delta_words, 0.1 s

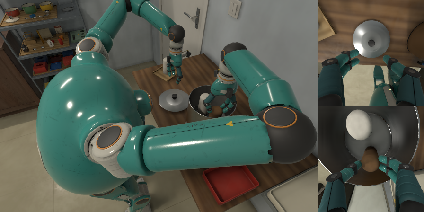R 211 526 463, 0 100 0, 99 0 17, 39, tips 0 -30 146, 12 25 147, -12 26 147. L 65 594 748, 0 100 0, 38 0 -93, 55, tips 0 37 145, 12 -35 146, -12 -35 146. Base. Camera 770, -2 74 68, 100 3 0

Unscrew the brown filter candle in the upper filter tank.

R right 0 close 19t500528489i500482493m500481493 L right 0 open 1t500500500i500500500m500500500 B500500500
